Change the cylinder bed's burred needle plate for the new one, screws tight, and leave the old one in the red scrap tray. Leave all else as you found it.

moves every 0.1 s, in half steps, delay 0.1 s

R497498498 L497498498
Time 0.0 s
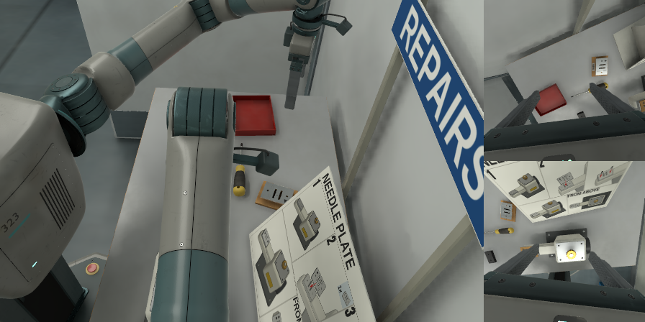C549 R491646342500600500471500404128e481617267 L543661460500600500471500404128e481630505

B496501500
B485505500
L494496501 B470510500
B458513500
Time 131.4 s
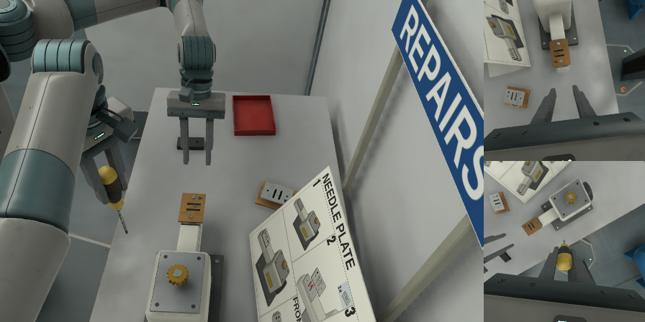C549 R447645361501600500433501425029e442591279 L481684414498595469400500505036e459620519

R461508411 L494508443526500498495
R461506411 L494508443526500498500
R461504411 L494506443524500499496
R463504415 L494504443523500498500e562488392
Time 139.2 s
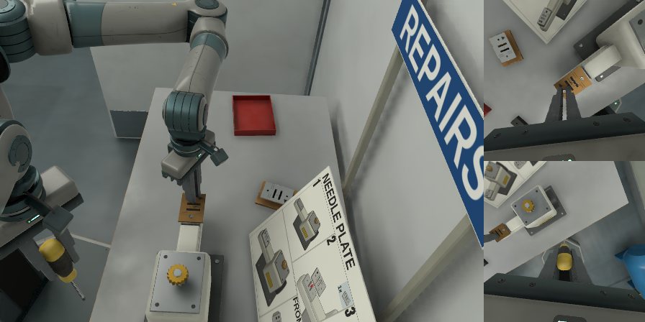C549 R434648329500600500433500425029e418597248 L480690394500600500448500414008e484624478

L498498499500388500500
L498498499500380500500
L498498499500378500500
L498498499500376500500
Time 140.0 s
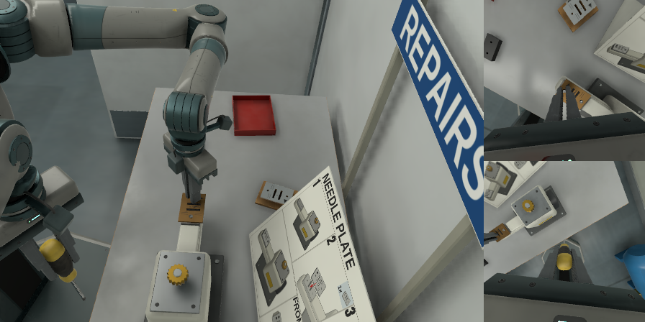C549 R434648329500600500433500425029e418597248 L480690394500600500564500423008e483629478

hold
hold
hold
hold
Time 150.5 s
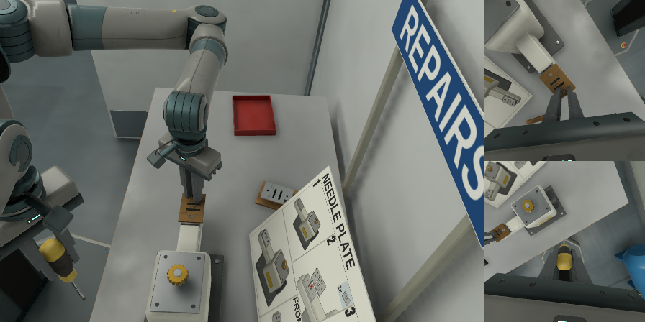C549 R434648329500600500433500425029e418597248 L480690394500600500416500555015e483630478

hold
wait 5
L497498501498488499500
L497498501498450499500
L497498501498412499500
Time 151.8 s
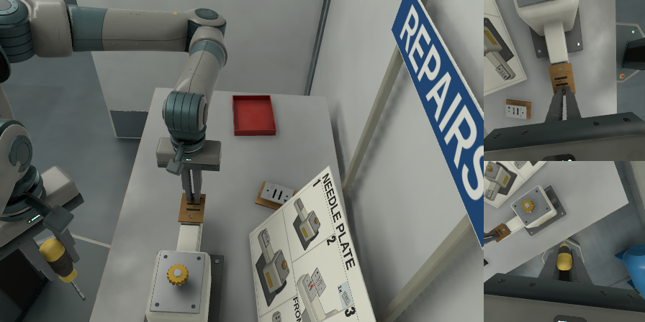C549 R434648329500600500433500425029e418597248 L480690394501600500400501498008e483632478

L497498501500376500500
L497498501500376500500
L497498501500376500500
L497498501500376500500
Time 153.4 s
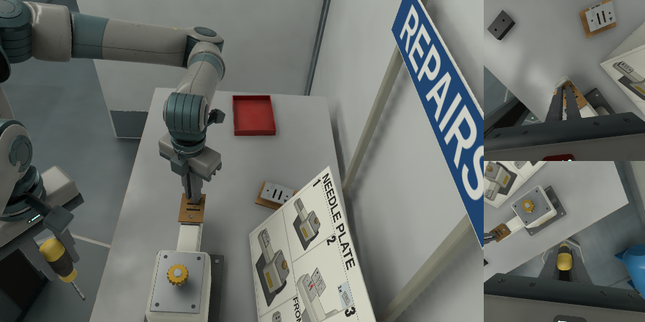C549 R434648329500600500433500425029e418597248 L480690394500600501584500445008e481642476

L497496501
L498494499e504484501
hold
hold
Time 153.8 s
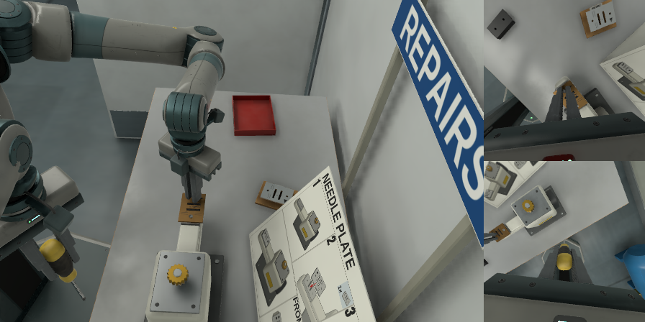C549 R435648329500600500433500425029e418597248 L480690394500600500584500446008e481642476

hold
L497498501500500500507
hold
hold
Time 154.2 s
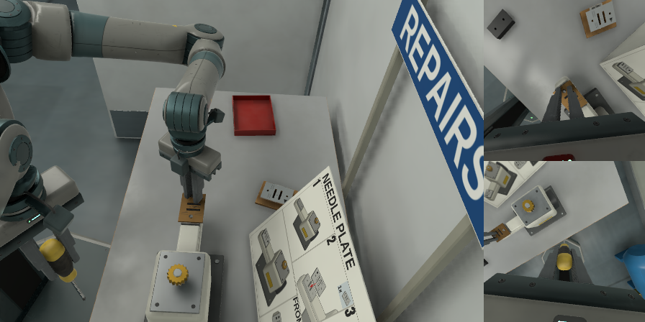C549 R434648329500600500433500425029e418597248 L480690394500600500584500446015e481640476

hold
L499500502500510500500
L500498500500546500500
L500498500500584500500
L498498499500612500500
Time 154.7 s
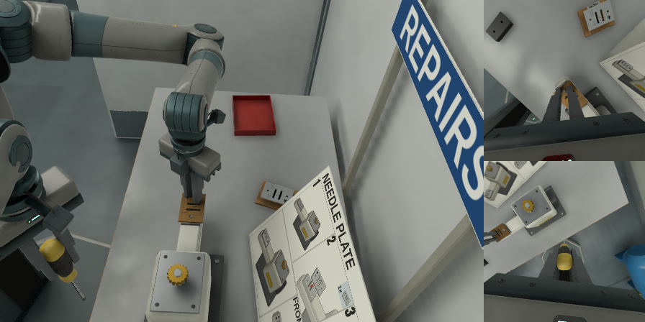C549 R434648329500600500433500425029e418597248 L480690394500600500579500439015e481640476

L497498501500622500500
L497500501500624500500
L499498502500624500500
L499498502500624500500
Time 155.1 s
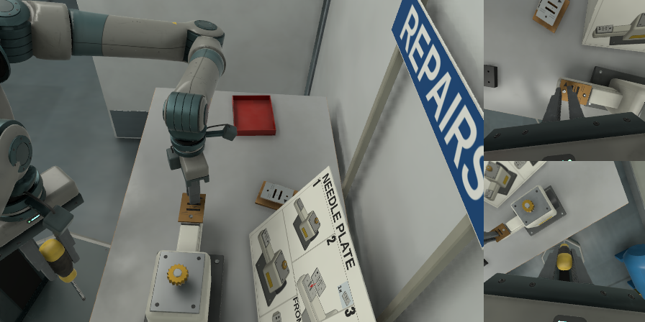C549 R434648329500600500433500425029e418597248 L480690394500600500522500403015e482638477

L499498502500626500500
L497500501500626500500
L497498501500626500500
L499498502500624500500
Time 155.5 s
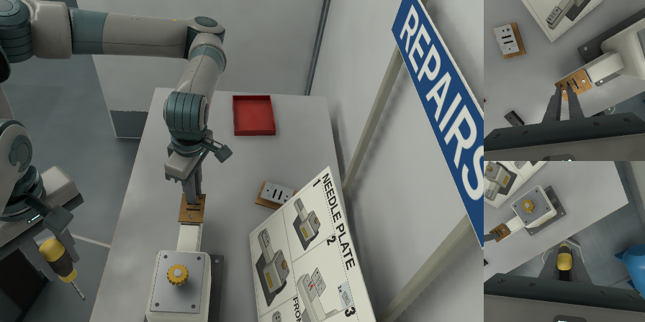C549 R434648329500600500433500425029e418597248 L480690394500600500450500413015e482636477

L499498502501624498500
L498498499501626498500
L497498498500626500500
L497498498500626500500
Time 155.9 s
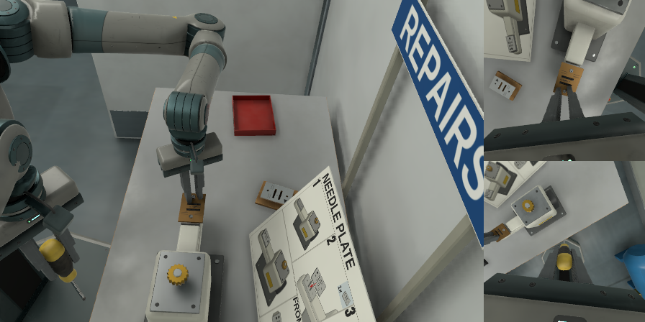C549 R434648329500600500433500425029e418597248 L480690394500600500408500461015e482634478

L497498501500624500500
L498498503500610500500
L499498502500572500500
hold
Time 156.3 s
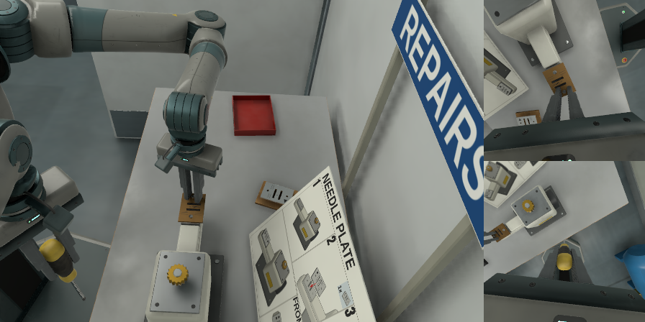C549 R434648329500600500433500425029e418597248 L480690393500600500409500541015e483632478

hold
hold
hold
L497498501500500500494
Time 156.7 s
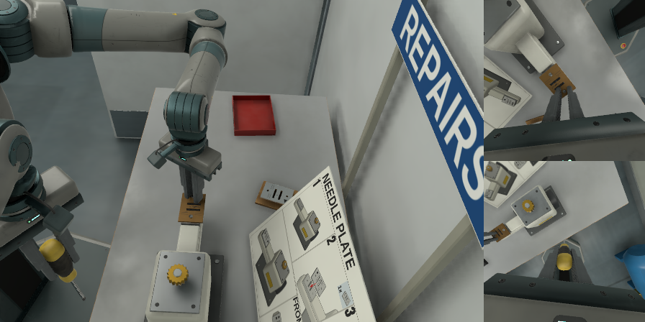C549 R434648329500600500433500425029e418597248 L480690394500600500416500554015e483632478

hold
hold
L497498501500500500497
hold
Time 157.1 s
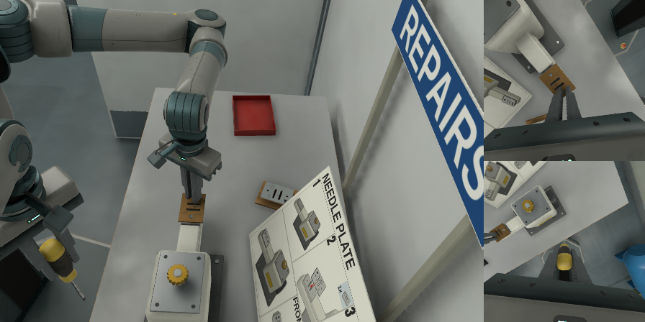C549 R434648329500600500433500425029e418597248 L480690394500600500416500554009e483632478

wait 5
L497498501500484500500
L497498501500446500500
L497498501500410500500
L497498501500388500500
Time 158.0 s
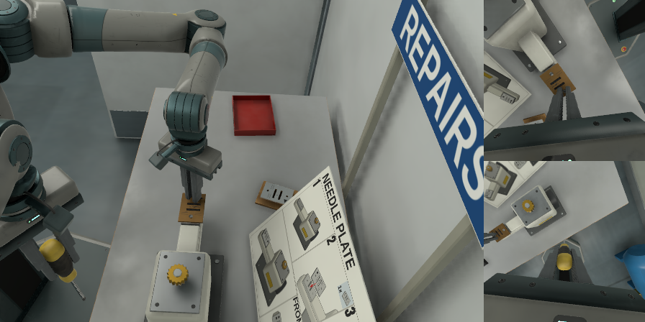C549 R434648329500600500433500425029e418597248 L480690394500600500411500545008e483632478

L498498499500380500500
L498498499500376500500
L498498499500376500500
L498498499500376500500
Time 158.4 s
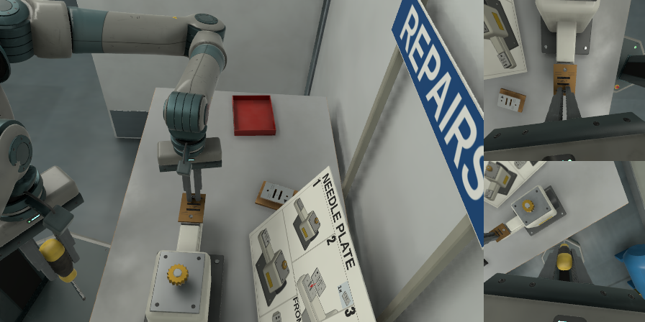C549 R434648329500600500433500425029e418597248 L480690394500600500402500478008e482635478

L497498501500376500500
L499498502498376499500
L499498502498376499500
L499498502500376500500
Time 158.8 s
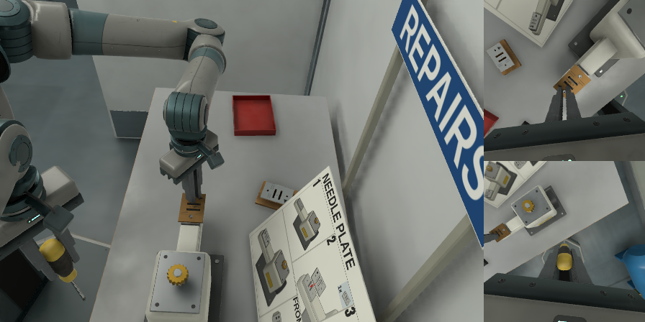C549 R435648329500600500433500425029e418597248 L480690394500600500443500418008e482638477

L499498502500376500500
L497498501500376500500
L497498501500376500500
L497498501500376500500
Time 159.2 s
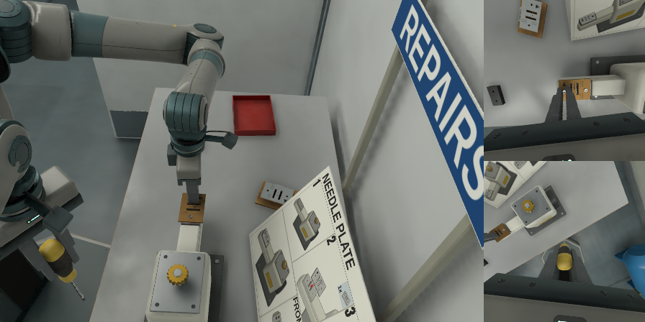C549 R434648329500600500433500425029e418597248 L480690394500600500513500401008e481641476

L497498501500376500500
L497498501500392500500
L497498501500430500500
hold
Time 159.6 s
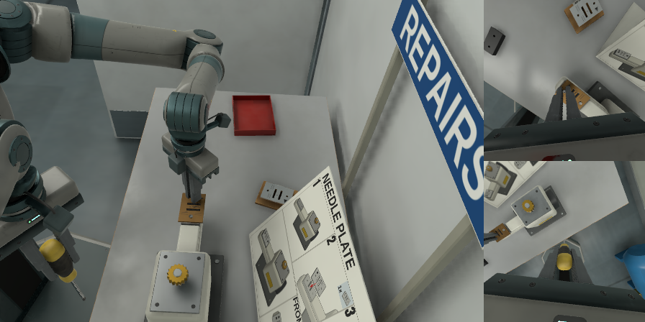C549 R435648329500600500433500425029e418597248 L480690394500600500570500429008e480644475

hold
hold
hold
L497496501
L497494501e505482503
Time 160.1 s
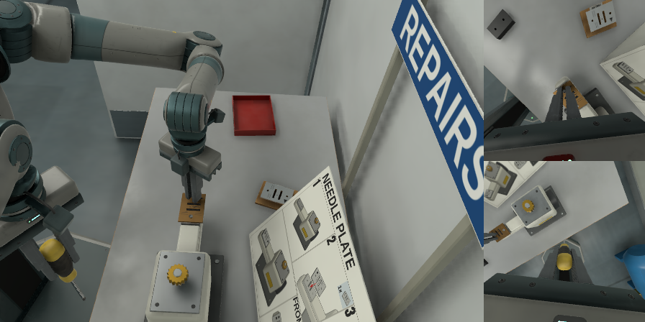C549 R434648329500600500433500425029e418597248 L480690394500600500584500445008e480645475

hold
hold
hold
hold
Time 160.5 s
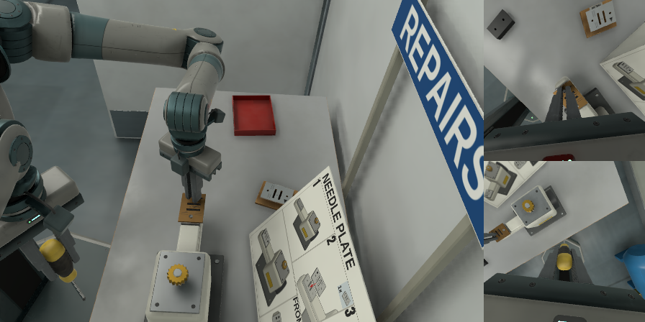C549 R435648329500600500433500425029e418597248 L480690394500600500584500445008e481643476

L497498501500500500507
hold
hold
hold
hold
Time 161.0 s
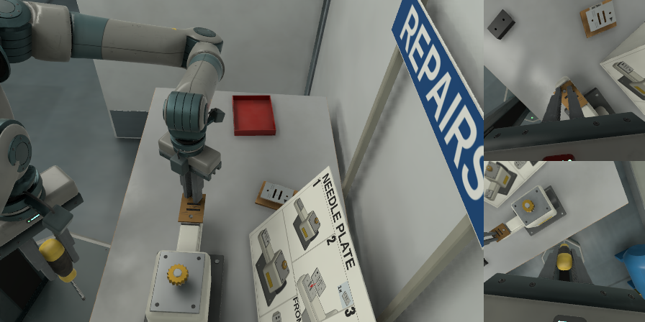C549 R434648329500600500433500425029e418597248 L480690394500600500584500445015e481643476

L500498500500512500500
L497498501500550500500
L497498501500588500500
L497498501500614500500
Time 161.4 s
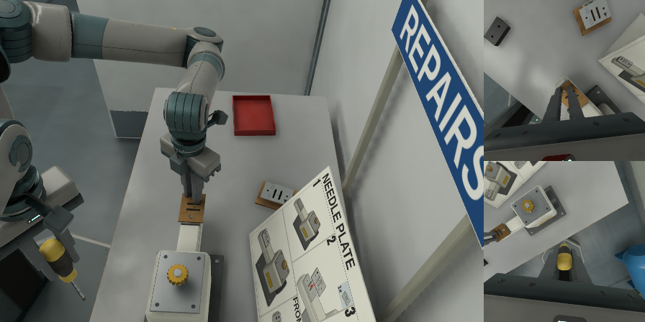C549 R434648329500600500433500425029e418597248 L480690394500600500574500433015e481642476

L500498500500622500500
L500498500500624500500
L497498501500624500500
L497498501500626500500
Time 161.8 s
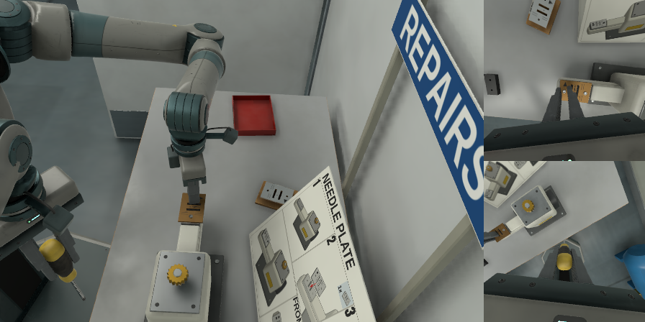C549 R434648329500600500433500425029e418597248 L480690394500600500511500401015e481640476

L497498501500626500500
L498498499500626500500
L500498500500624500500
L500498500500624500500
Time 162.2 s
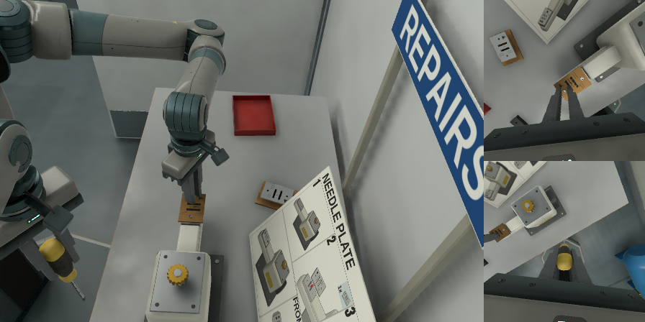C549 R434648329500600500433500425029e418597248 L480690393500600500440500420015e482638477

L499498502500624500500
L497498501500626500500
L497498501500626500500
L497498501501626498500
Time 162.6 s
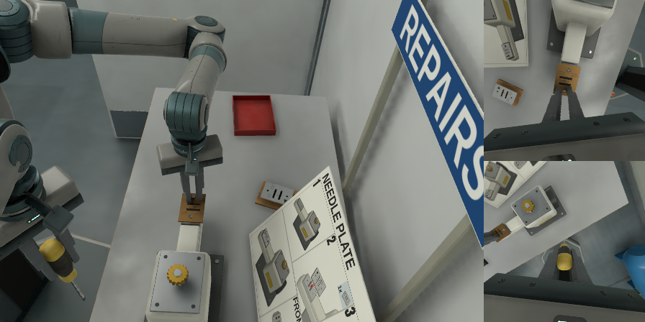C549 R434648329500600500433500425029e418597248 L480690393500600500402500481015e482636477

L499498502501624498500
L499498502500606500500
L497498501500568500500
hold
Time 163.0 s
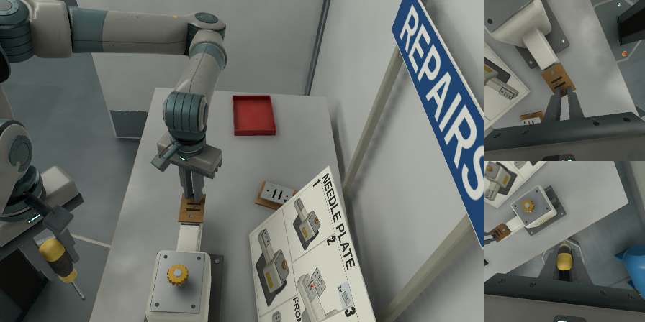C549 R434648329500600500433500425029e418597248 L480690394500600501412500548015e482634477

hold
hold
hold
L500498500500500500494
hold
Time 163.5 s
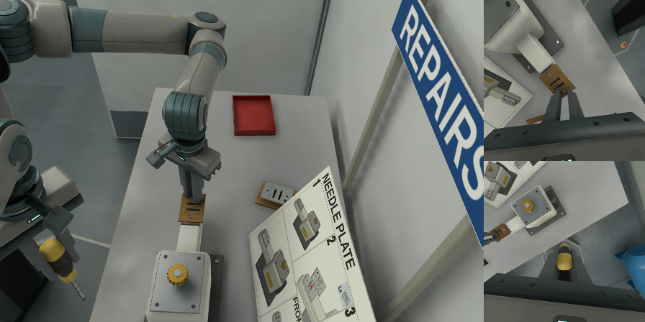C549 R434648329500600500433500425029e418597248 L480690394501600501416500555015e482633477

hold
L497498501500500500497
hold
hold
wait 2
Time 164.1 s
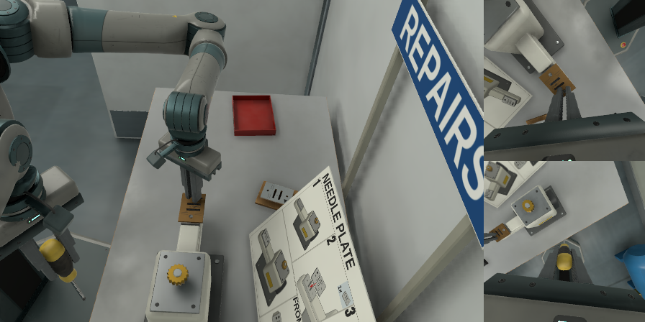C549 R435648329500600500433500425029e418597248 L480690394500600501416500555008e482633477

hold
hold
L497498501500482500500
L497498501498446499500
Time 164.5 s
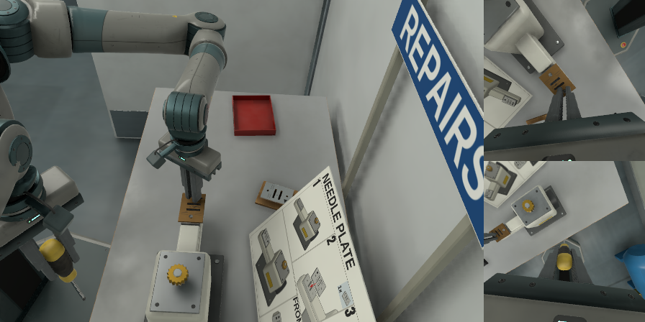C549 R434648329500600500433500425029e418597248 L480690394500600501416500555008e482633477

L497498501498412499500
L497498501500408500500
L497498501500438500500
hold
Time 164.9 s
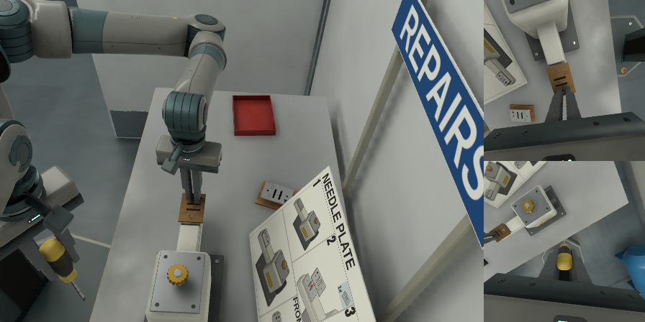C549 R434648329500600500433500425029e418597248 L480690394500600500401500512008e482635478

hold
hold
hold
L497496501
L497494501
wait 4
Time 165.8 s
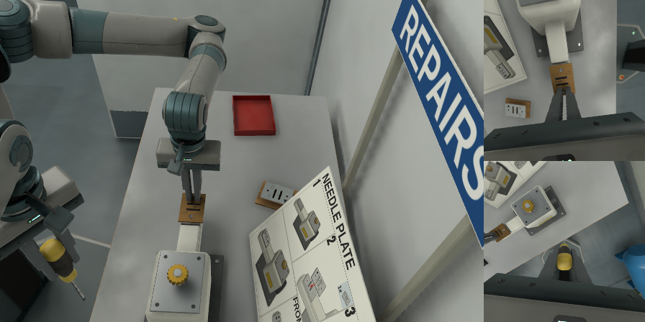C549 R435648329500600500433500425029e418597248 L480690394501600500400501505008e482635477

hold
L497496501500500500507
hold
hold
hold
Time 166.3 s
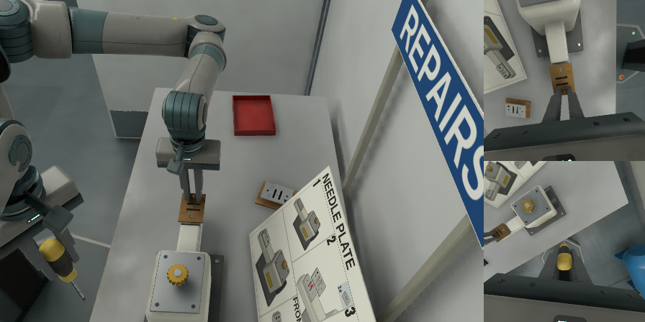C549 R434648329500600500433500425029e418597248 L480690394501600500400501505015e482635477

L500498500
hold
hold
hold
L498500499500500500505
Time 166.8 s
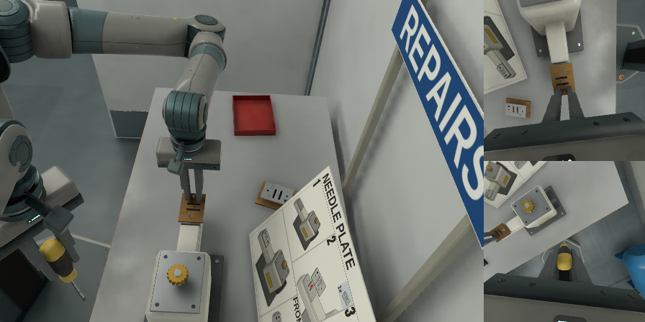C549 R434648329500600500433500425029e418597248 L480690394500600500400500505015e482635477

hold
L500502500
L499500502
hold
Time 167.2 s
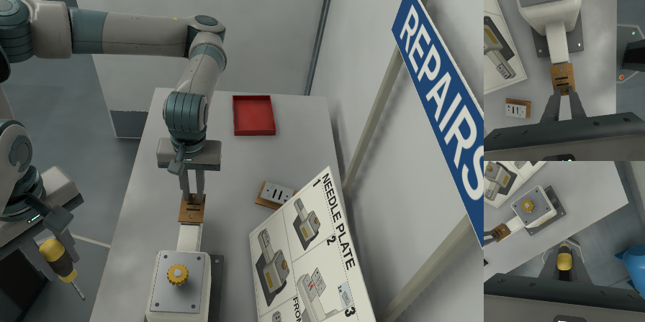C549 R434648329500600500433500425029e418597248 L480690393500600500400500506020e482635477

hold
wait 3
L498498499500500500493
hold
L498498499500500500495
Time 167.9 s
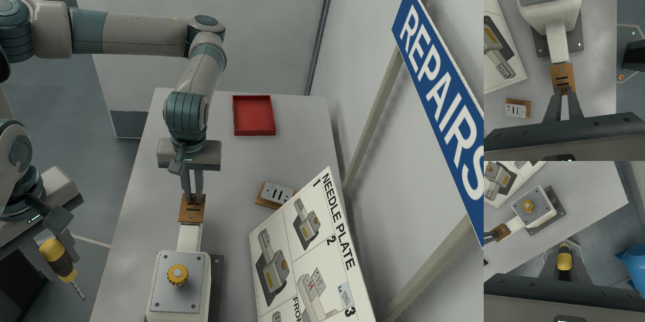C549 R434648329500600500433500425029e418597248 L480690394500600500400500505014e482635477

hold
L499498502499500497497
hold
hold
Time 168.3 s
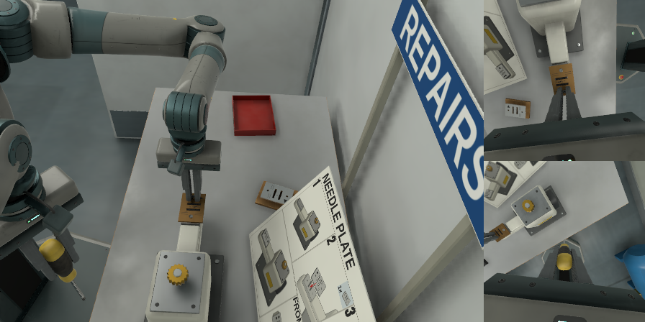C549 R434648329500600500433500425029e418597248 L480690393501600500400501506008e482635477

L499498502500500500500
hold
hold
hold
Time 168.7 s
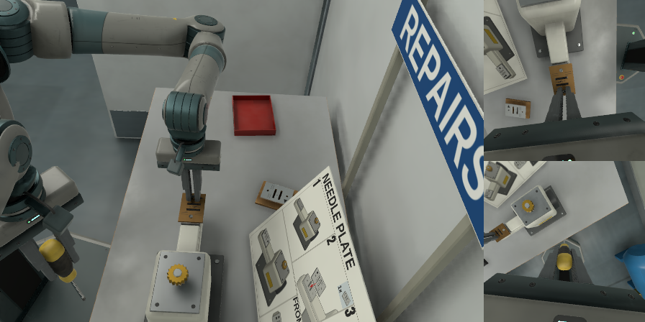C549 R434648329500600500433500425029e418597248 L480690393500600500400500506008e482635477

hold
L500498500500490500500
L498498499500474500500
L498498499500458500500
L497498501500452500500
L497498501500448500500
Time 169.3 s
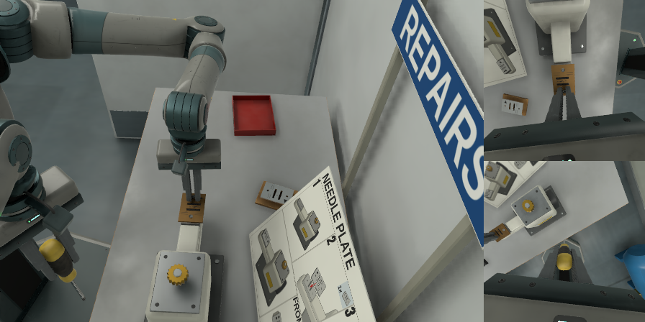C549 R434648329500600500433500425029e418597248 L480690393500600500400500493008e482636477

L497498501500448500500
L497498501500448500500
L497498501500450500500
L497498501500450500500
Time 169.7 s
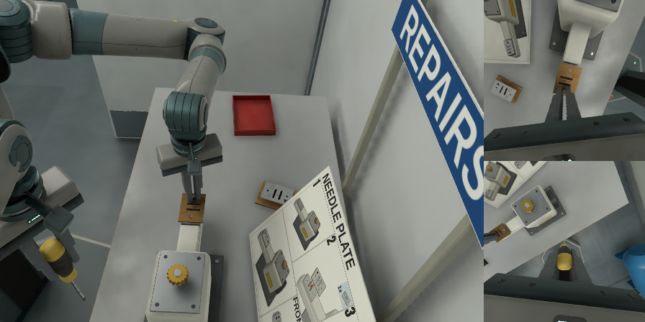C549 R435648329500600500433500425029e418597248 L480690393500600500407500463008e482637477

L497498501500448500500
L497498501498448499500
L497498501498448499500
L498498499500448500500
